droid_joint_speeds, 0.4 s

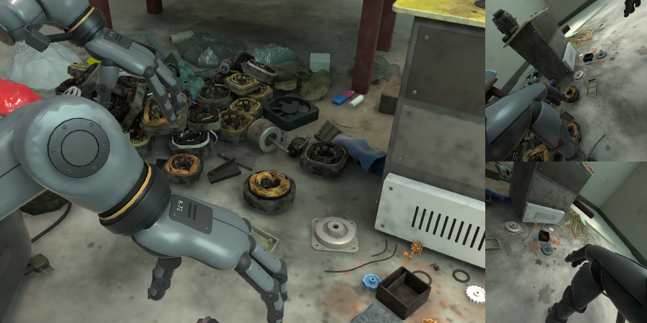R joints 6 12 -36 107 -10 -76 40, 524 -79 191, 0 0 -100, 100 0 0, 96, tips 17 -13 122, 29 106 124, 6 107 125, -18 107 121. L joints -30 44 -16 136 7 -58 37, 385 280 190, 0 0 -100, -100 0 0, 96, tips 17 10 123, 29 -104 124, 6 -106 125, -18 -104 121. Torso joints 40. Camera 553 -417 600, 0 81 -59, 100 -1 -1

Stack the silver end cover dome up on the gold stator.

[0.00, 0.00, 0.00, 0.00, 0.00, 0.00, 0.00, 0.00, 0.000, 0.000, 0.000, 0.000, 0.000, 0.000, 0.000, 0.000, 0.000, 0.000, 0.000, 0.000, 0.82, -0.19, -0.25, -0.52, 0.08, -0.25, 0.05, 0.00, 0.000, 0.018, -0.003, -0.001, -0.007, -0.003, 0.000, 0.001, -0.002, 0.000, 0.000, 0.000, 0.000]
